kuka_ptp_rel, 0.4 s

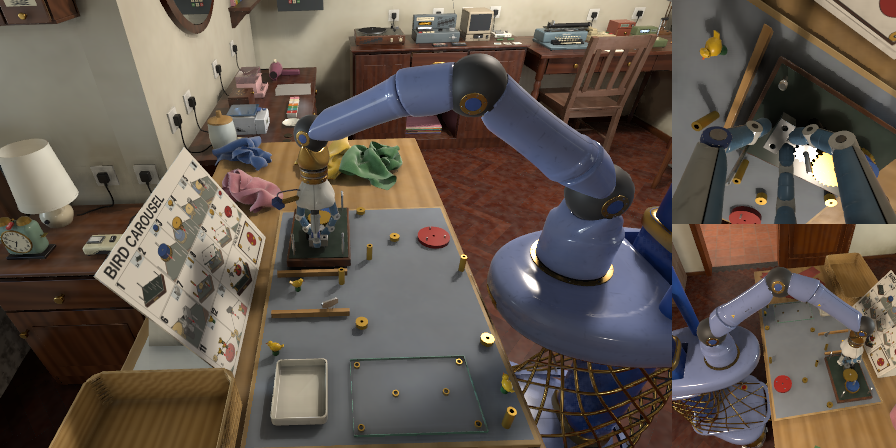R joints -3 47 -27 77 26 63 62, 602 -110 66, 1 6 -100, -2 -100 -6, 22, tips 0 -25 147, 9 10 141, -14 12 144. Torso joints 515. Base. Camera 554 652 648, 0 -81 -58, -100 1 -3

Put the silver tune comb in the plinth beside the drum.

PTP_REL {A1 -0.30, A2 -1.28, A3 -0.19, A4 1.46, A5 -0.28, A6 -0.19, A7 -0.20}
GRIP(30.0)
SET_index({index_x 4.8, index_y 2.4, index_z 2.3})
